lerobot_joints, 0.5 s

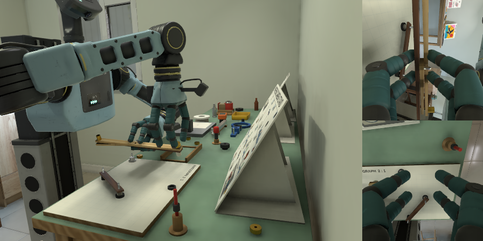R joints 92 60 -78 113 -84 103 -26, 431 -241 166, 0 0 -100, -19 -98 0, 34, tips 18 -25 131, 19 25 131, -19 25 131, -19 -25 131. L joints 42 43 -68 125 -73 42 -56, 279 -82 104, -27 -91 -31, -10 -29 95, 11, tips 19 12 130, 19 -15 131, -19 -15 130, -19 14 130. Torso joints 610. Base. Camera 585 -805 326, -22 96 -20, 98 21 -5
{"right_j1.pos": 92.0, "right_j2.pos": 60.4, "right_j3.pos": -77.5, "right_j4.pos": 113.0, "right_j5.pos": -83.6, "right_j6.pos": 102.7, "right_j7.pos": -25.9, "right_grip.pos": 30, "right_thumb_x.pos": 18.4, "right_thumb_y.pos": -24.6, "right_thumb_z.pos": 130.9, "right_index_x.pos": 18.6, "right_index_y.pos": 25.1, "right_index_z.pos": 130.9, "right_middle_x.pos": -18.6, "right_middle_y.pos": 24.8, "right_middle_z.pos": 131.3, "right_ring_x.pos": -18.6, "right_ring_y.pos": -24.8, "right_ring_z.pos": 131.2, "left_j1.pos": 41.6, "left_j2.pos": 42.5, "left_j3.pos": -67.9, "left_j4.pos": 124.6, "left_j5.pos": -73.3, "left_j6.pos": 42.2, "left_j7.pos": -56.3, "left_grip.pos": 10, "left_thumb_x.pos": 18.6, "left_thumb_y.pos": 12.0, "left_thumb_z.pos": 130.3, "left_index_x.pos": 18.6, "left_index_y.pos": -14.8, "left_index_z.pos": 130.6, "left_middle_x.pos": -18.6, "left_middle_y.pos": -14.9, "left_middle_z.pos": 130.4, "left_ring_x.pos": -18.6, "left_ring_y.pos": 13.5, "left_ring_z.pos": 130.3, "t1.pos": 610.3, "forward.pos": 0.0, "left.pos": 0.0, "turn_left.pos": 0.0}

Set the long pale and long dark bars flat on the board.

{"right_j1.pos": 92.0, "right_j2.pos": 60.4, "right_j3.pos": -77.5, "right_j4.pos": 113.0, "right_j5.pos": -83.6, "right_j6.pos": 102.7, "right_j7.pos": -25.9, "right_grip.pos": 30, "right_thumb_x.pos": 18.4, "right_thumb_y.pos": -24.7, "right_thumb_z.pos": 130.8, "right_index_x.pos": 18.6, "right_index_y.pos": 25.4, "right_index_z.pos": 131.7, "right_middle_x.pos": -18.6, "right_middle_y.pos": 25.2, "right_middle_z.pos": 131.4, "right_ring_x.pos": -18.6, "right_ring_y.pos": -24.7, "right_ring_z.pos": 131.4, "left_j1.pos": 26.2, "left_j2.pos": 41.5, "left_j3.pos": -59.3, "left_j4.pos": 119.4, "left_j5.pos": -56.2, "left_j6.pos": 43.3, "left_j7.pos": -80.0, "left_grip.pos": 0, "left_thumb_x.pos": 18.6, "left_thumb_y.pos": -9.0, "left_thumb_z.pos": 119.3, "left_index_x.pos": 18.6, "left_index_y.pos": 20.0, "left_index_z.pos": 107.7, "left_middle_x.pos": -18.6, "left_middle_y.pos": 19.8, "left_middle_z.pos": 107.7, "left_ring_x.pos": -18.6, "left_ring_y.pos": -19.3, "left_ring_z.pos": 109.5, "t1.pos": 610.4, "forward.pos": 0.0, "left.pos": 0.0, "turn_left.pos": 0.0}
